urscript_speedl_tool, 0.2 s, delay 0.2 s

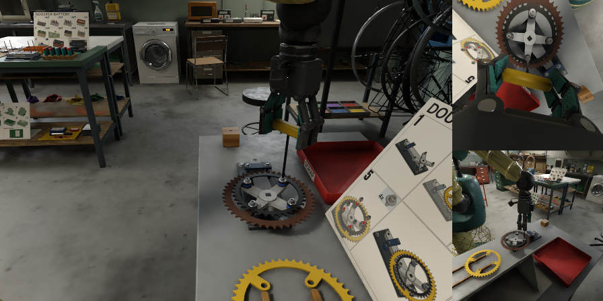R 127 253 532, 0 100 1, -62 0 78, 79. Base. Camera 1312, 0 48 87, 100 0 0

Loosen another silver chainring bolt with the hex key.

speedl(in_tool([0.007, 0.002, -0.001, -0.02, -0.01, -1.93]), a=5)
rq_move(98)
set_base([0.000, 0.000, 0.00])
